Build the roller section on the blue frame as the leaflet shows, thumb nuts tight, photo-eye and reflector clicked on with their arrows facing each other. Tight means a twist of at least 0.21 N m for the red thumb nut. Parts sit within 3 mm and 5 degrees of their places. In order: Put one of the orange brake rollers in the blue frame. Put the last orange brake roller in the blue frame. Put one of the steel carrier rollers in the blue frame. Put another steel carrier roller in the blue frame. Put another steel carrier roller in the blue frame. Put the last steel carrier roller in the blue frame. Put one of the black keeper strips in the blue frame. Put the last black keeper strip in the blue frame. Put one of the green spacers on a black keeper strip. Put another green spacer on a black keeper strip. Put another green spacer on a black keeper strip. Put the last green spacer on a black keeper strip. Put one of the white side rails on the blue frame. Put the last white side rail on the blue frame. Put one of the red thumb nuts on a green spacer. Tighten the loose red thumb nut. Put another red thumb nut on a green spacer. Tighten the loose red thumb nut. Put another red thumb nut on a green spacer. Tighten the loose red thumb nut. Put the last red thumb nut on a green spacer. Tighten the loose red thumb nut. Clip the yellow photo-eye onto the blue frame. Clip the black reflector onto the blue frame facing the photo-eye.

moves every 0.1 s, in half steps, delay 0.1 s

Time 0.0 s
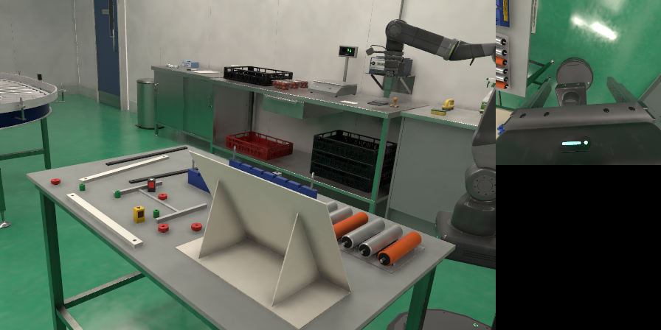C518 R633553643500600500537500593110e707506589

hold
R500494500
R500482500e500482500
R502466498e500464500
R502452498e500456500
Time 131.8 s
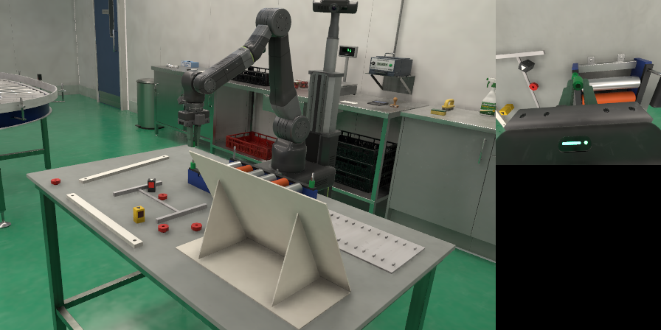C518 R455605622500600500572501570016e521493654

R585486566
R583486564
R583488564
R583488564
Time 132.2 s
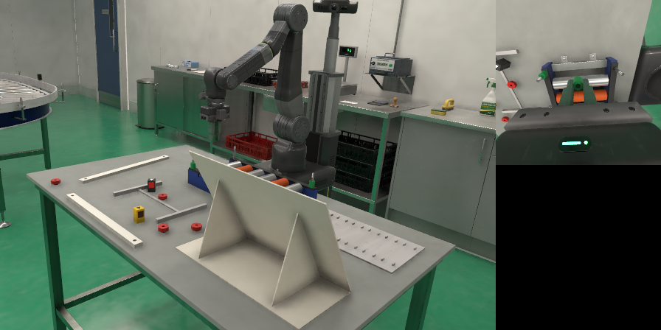C518 R474603637500600499572501570016e538488667

R581488562
R571496555
R554506542
R529518523
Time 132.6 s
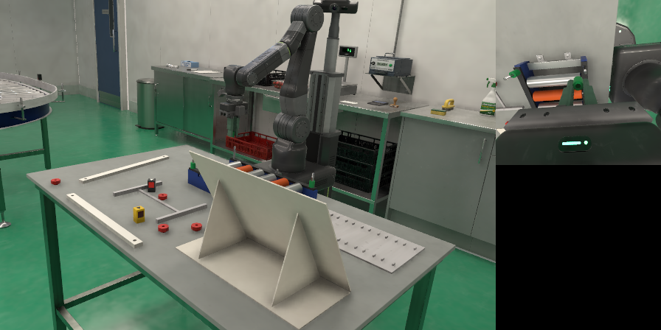C518 R490602650500600499572501570016e556487681

R510524508
R500516500
hold
hold
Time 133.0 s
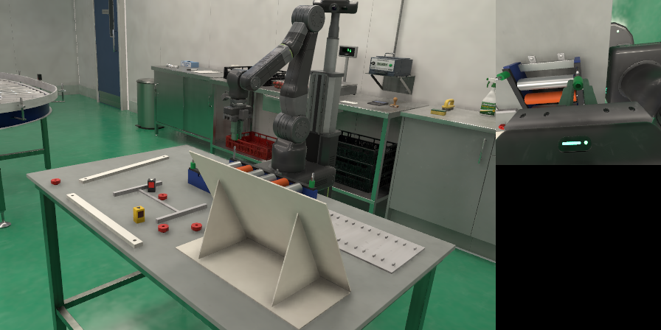C518 R493605652500600500572500570016e557487682

hold
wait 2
R498502498
hold
hold
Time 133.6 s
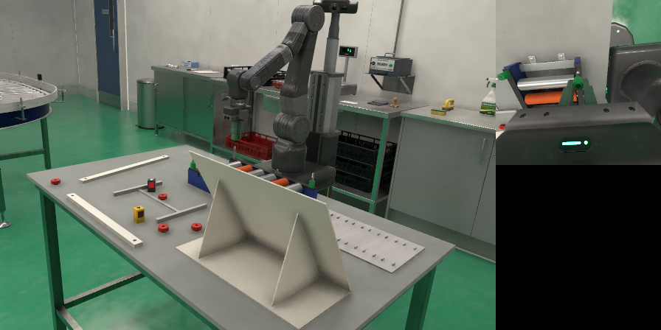C518 R492605651500600500572500570016e557487681

hold
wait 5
R500516500
R500530500
R500530500
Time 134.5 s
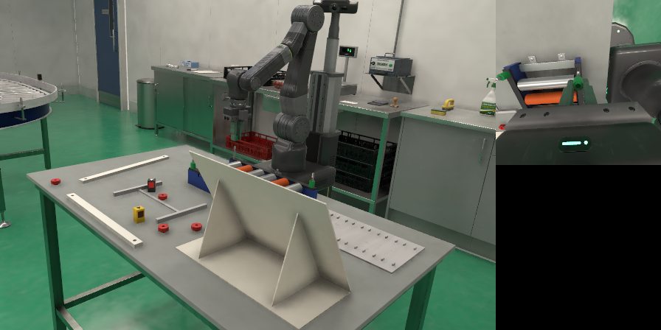C518 R492607651500600500572500570016e555487680

R500522500
R500520500
R500520500
R500520500
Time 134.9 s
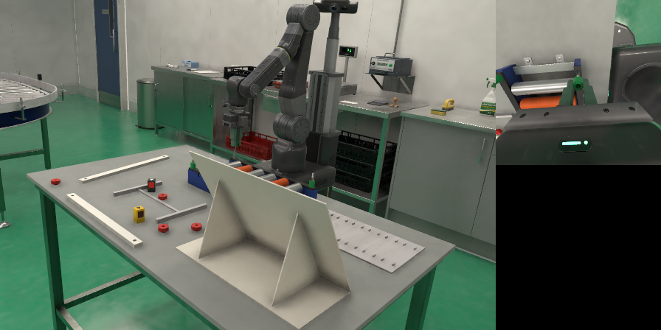C518 R492612651500600500572500570016e551487677

R500524500
R500536500
R500542500
R500538498
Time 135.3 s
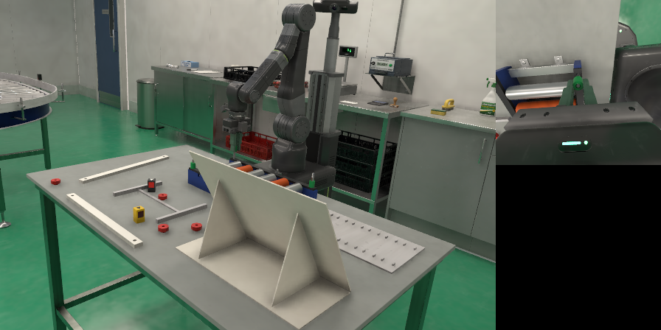C518 R492619652500600500572500570016e545487672

R502528500
R502514500
hold
R500500500
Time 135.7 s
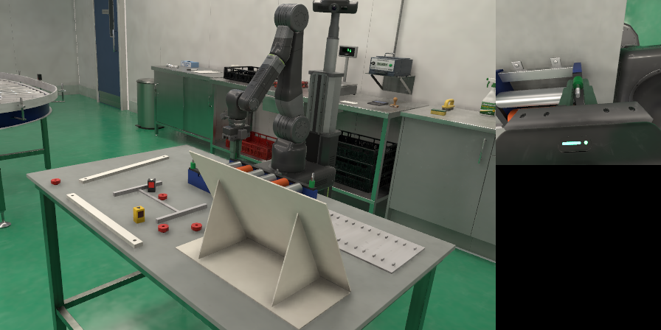C518 R492625651500600500572500570016e539488667

hold
R500500500500500500516
hold
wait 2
R500496500
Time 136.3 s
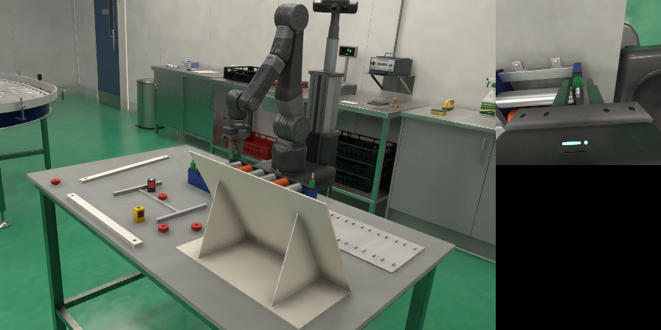C518 R492625651500600500572500570032e539488667

R500478500
R500456500
R500436500
R494426500500502500500
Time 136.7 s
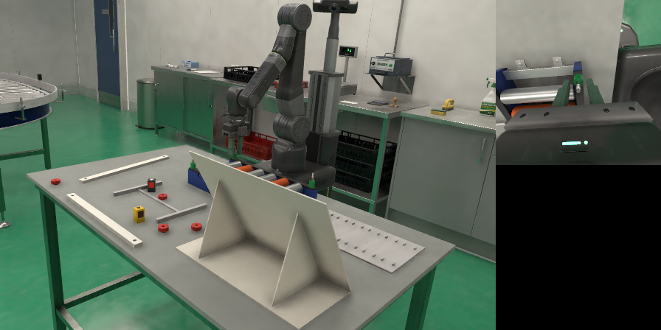C518 R492620651500600500572500570032e544487671

R474442499500510500500
R452468498500518500500
R424496498502528500500
R406512496502536500509
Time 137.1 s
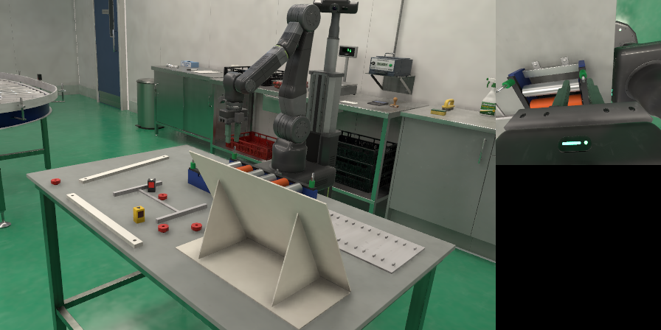C518 R487608651500600499577501564032e551487677

R398520497500538500500
R398520497500538500500
R400520497500538500500
R400520497500538502500
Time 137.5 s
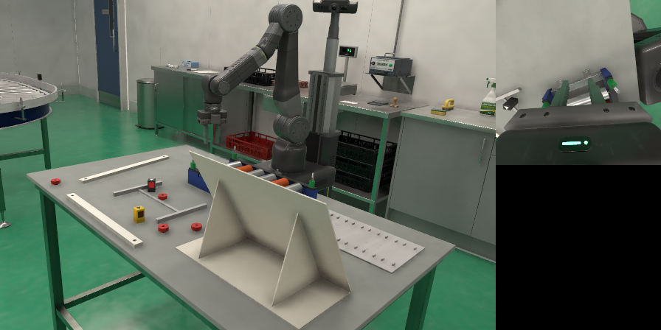C518 R465611650501600500591500541041e531489666

R398520499500538502500
R398518499500538502500
R400518497500538502500
R402518497500538502500
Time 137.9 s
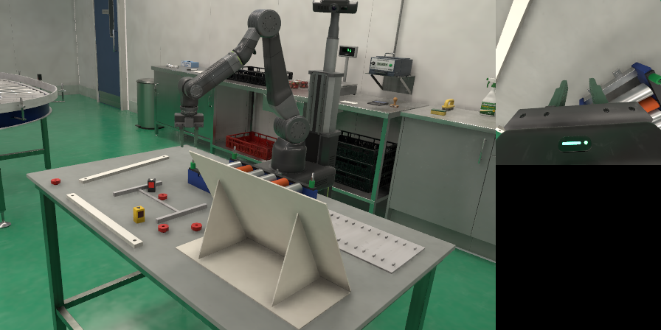C518 R443616650501600500599500513041e511495660

R400520497500538502500
R400518497500538500500
R400518499500538500500
R402518499500538502500
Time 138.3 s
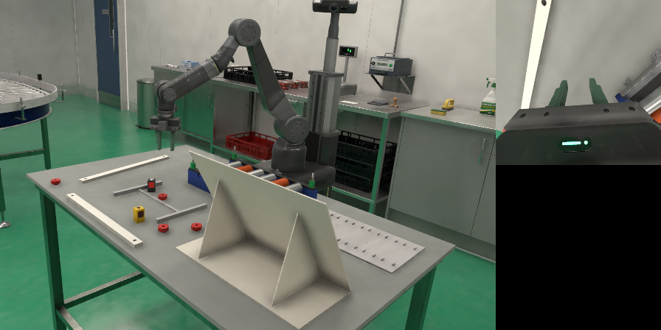C518 R420620649501600500599499483041e493505657

R402518497500538502500
R402518497500538502500
R408526498500534502500
R422532498500530502500
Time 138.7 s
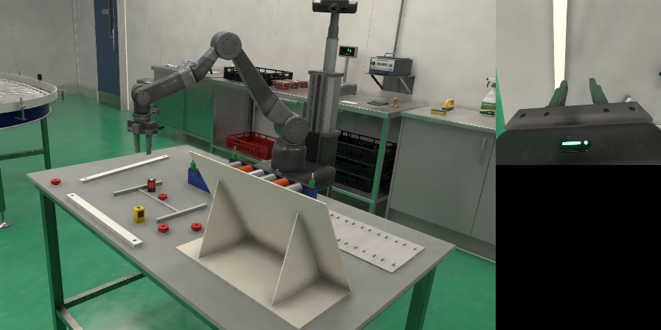C518 R398624648501600500590499455041e477518655

R450534498500520502500
R478532499500510502500
R496522500
R500514500
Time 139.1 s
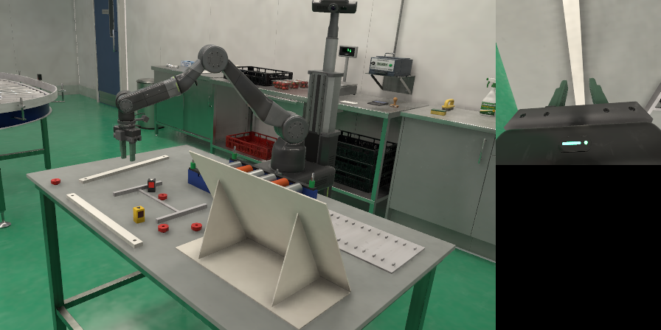C518 R386632648501600500581500442041e467529653

hold
hold
hold
hold
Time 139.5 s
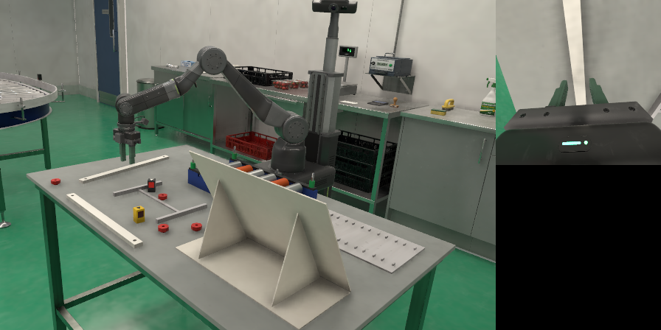C518 R385634648500600500581500442041e466530653

R504498500
R506496500
R506496500
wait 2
R502514500
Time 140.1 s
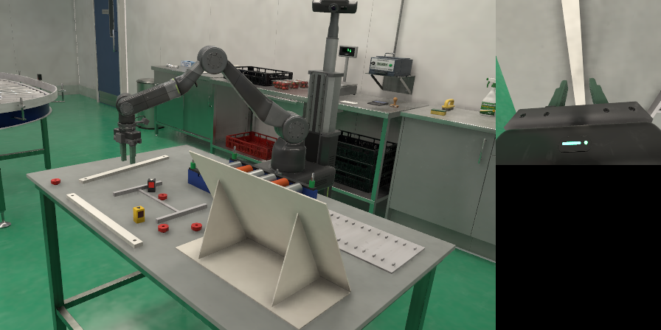C518 R386634648500600500581500442041e467529653

R504532500
R504536500
R502526500
R502512500
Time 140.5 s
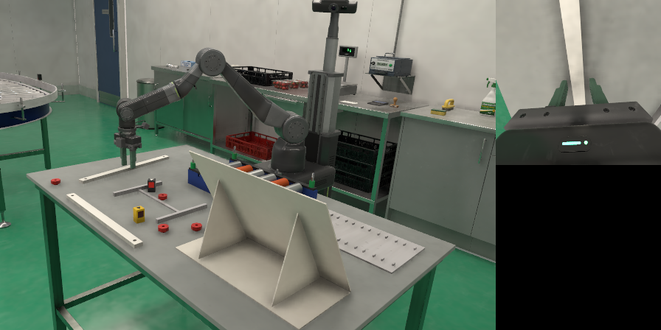C518 R386639648500600500581500442041e465532653

R502502500
hold
R502498500500500500468
hold
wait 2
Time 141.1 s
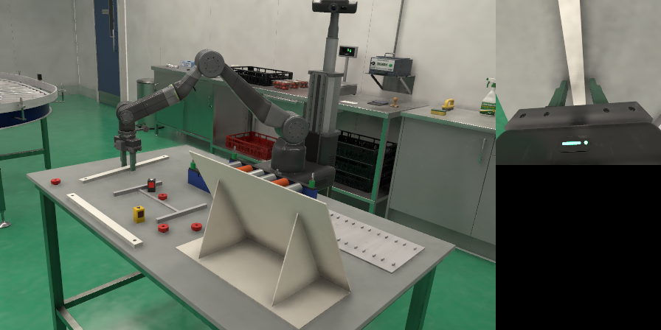C518 R386641648500600500581500442041e464533653

hold
hold
hold
hold
R504478500
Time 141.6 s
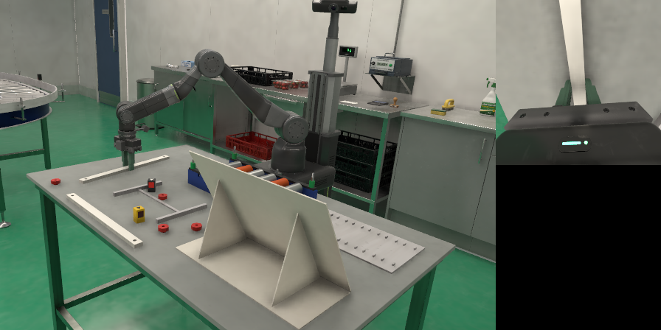C518 R386641648500600500581500442025e464533653

R506456498
R520432489500494500500
R537420478500486500500
R554422465500478500500
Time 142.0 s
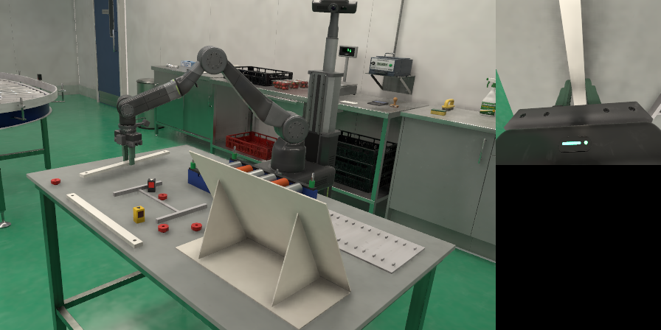C518 R387633647500600500582500443025e468528653

R570436455500474500500
R580454448500470500500
R586466446500468500500
R587476444500468498500
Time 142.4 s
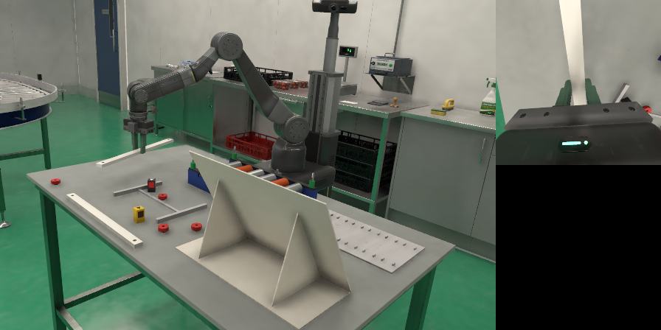C518 R401619638500600500592500460025e482515650

R587480444500466498500
R587482444500466500500
R589480442500468500500
R589480442500468498500
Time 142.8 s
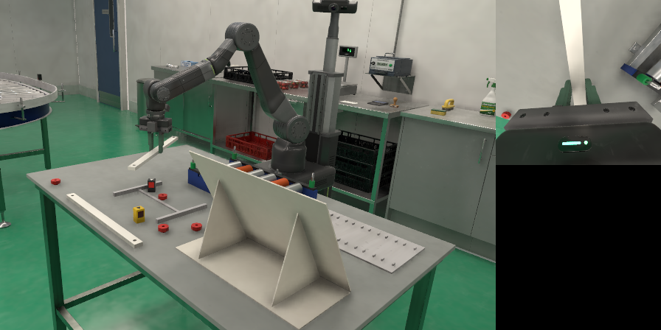C518 R420615626500600500599500485025e495506647

R587482444500466498500
R587482444500466500500
R587480444500466500500
R587480444500466500500
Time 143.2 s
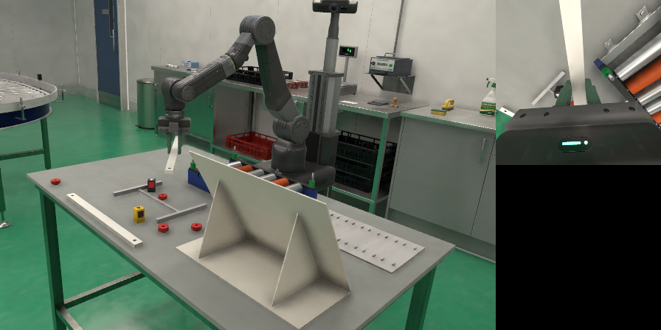C518 R439612613500600501599500511025e509500645

R587482444498466498500
R587482444498466498500
R587482444500468498500
R587482444500468500500
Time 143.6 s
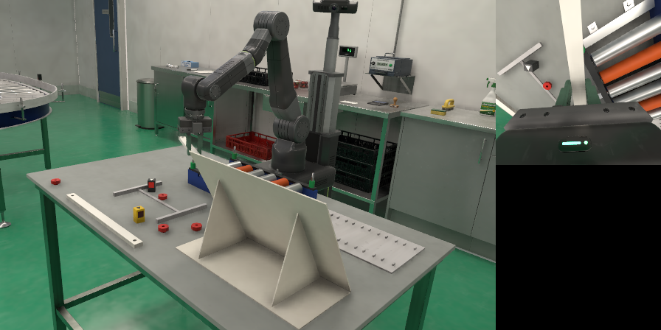C518 R458608600500600500593500536025e521496644

R588482446500466500500
R588482446500466498500
R582488448500468498500
R564504457498474500500
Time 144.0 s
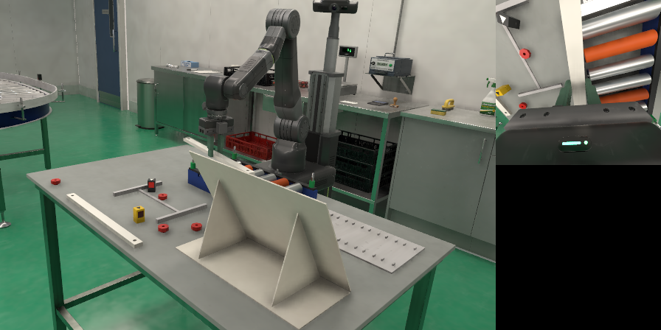C518 R478604588500600501581500559025e530494644

R545520470498484500500
R523530485500492498500
R508530496
R502518502
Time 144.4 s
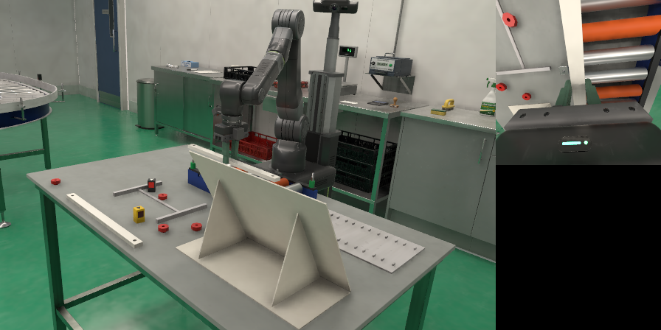C518 R488608581500600501572500569025e533494640

hold
hold
hold
hold
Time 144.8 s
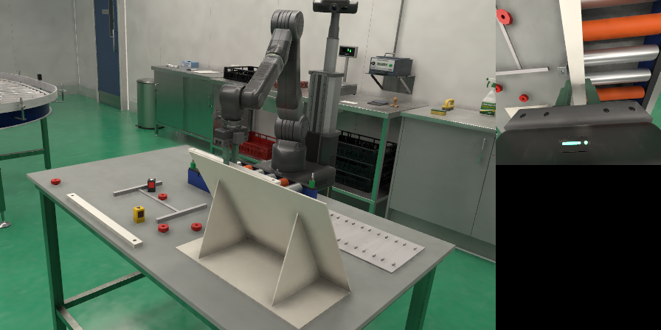C518 R488610581500600501572499569025e533495639

hold
R498498502
R498498504
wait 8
R500504502
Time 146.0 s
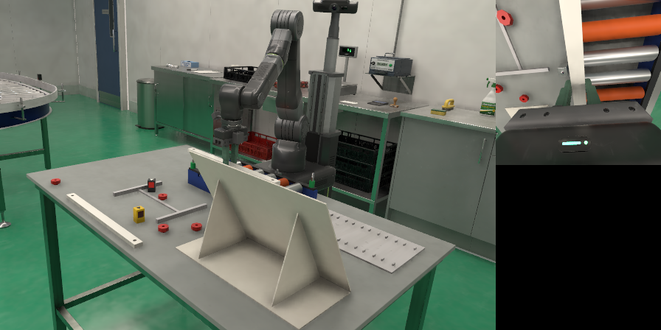C518 R488610581500600501572499569025e533495639

R500510502
R500512502498498500500
R500512502
R500514502
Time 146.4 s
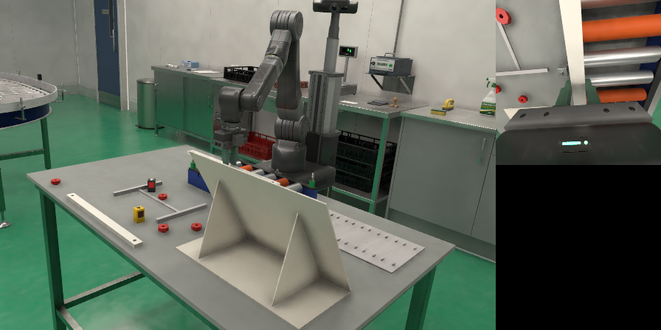C518 R488613581500600500571500570025e532495638

R500516502
R500518502
R500518502
R502516502
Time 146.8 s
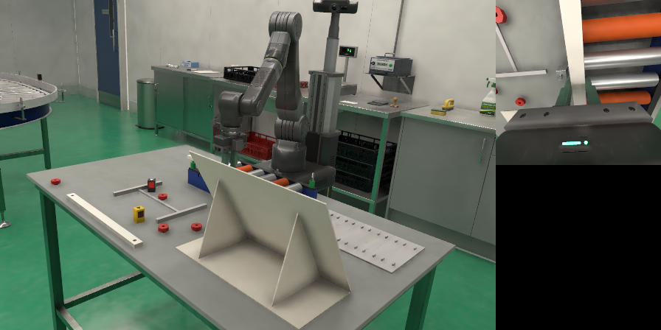C518 R488617581500600500571500570025e531496636

R502516502
R502512502498500498500
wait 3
R502510502500502498500
R502512502
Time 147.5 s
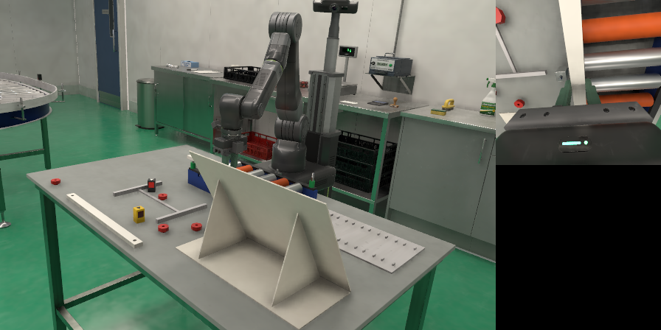C518 R488618581499600501571500570025e531497634

R502516502
R500508502500500502500
hold
hold
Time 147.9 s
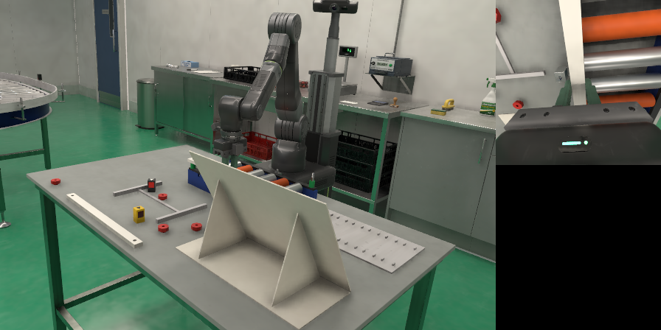C518 R488620581500600500572500569025e530498634

R500498500500500500500
hold
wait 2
R500500502500500500517
hold
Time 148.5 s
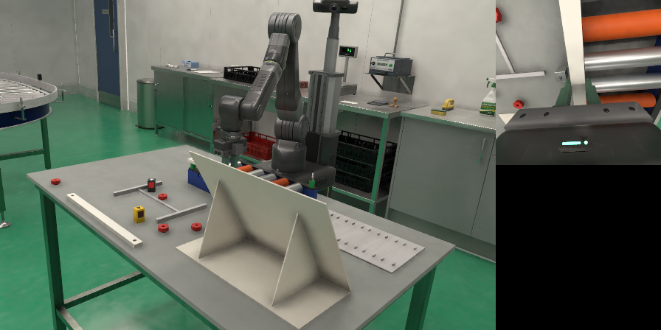C518 R488620581500600500572500569025e530498634

hold
hold
R500498502
R500484502
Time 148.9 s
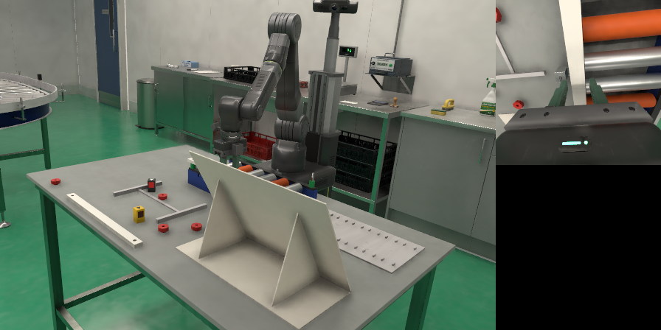C518 R488620581500600500572500569042e530498633

R500466502
R488460497498500502500
R469466487
R443482473498500502500
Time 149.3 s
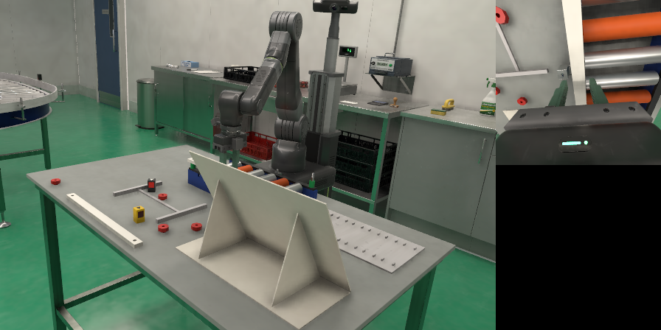C518 R487614580499600499572501569042e531496637

R422500462496500504491
R410512456494500506500
R408514456494500506500
R408514456494500506500
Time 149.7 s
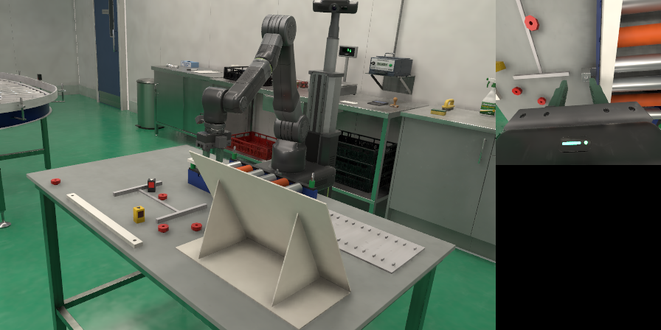C518 R471613572497600497572505569040e524501630

R408512456494500506500
R408512456494500506500
R408514456494500506500
R408514454494500506500
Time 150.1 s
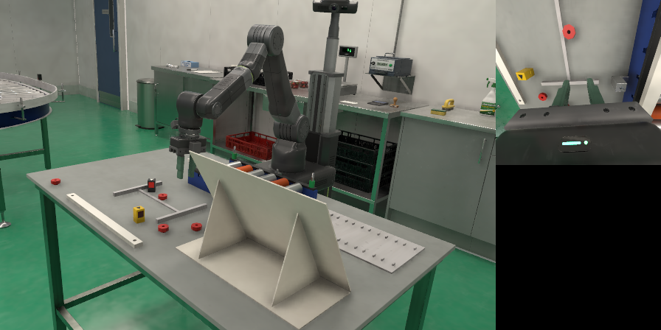C518 R451616562493600493572510569033e512510621

R410512454494500506500
R410512456494500506500
R410514456494500506500
R408514456494500506500
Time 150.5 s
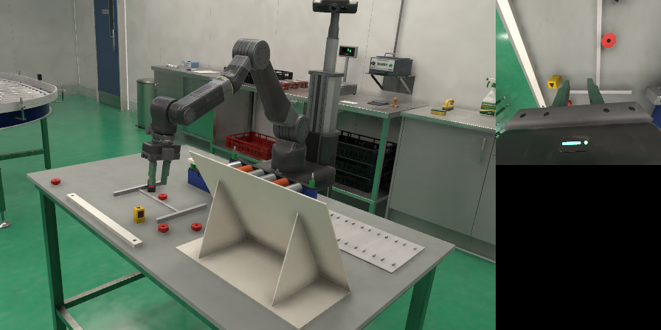C518 R431620552489599490571515569033e501522613

R408512454494500506500
R408512454494500506500
R410514456494500506500
R418522460
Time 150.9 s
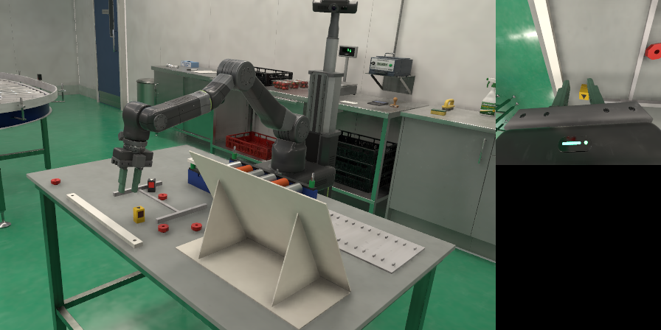C518 R410623542486598486571520568033e489540606

R430530465496500504500
R457534478
R482530491
R494518498498500502500
